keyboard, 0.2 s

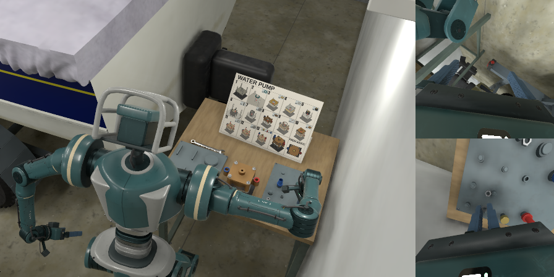R 459 1435 986, 0 100 0, -21 0 98, 12. L -521 1726 1025, 61 64 46, -79 46 41, 110. Base. Camera 2283, 4 72 69, 100 -6 0

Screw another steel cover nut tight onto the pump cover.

R> a24 r19 w20 q11 x4
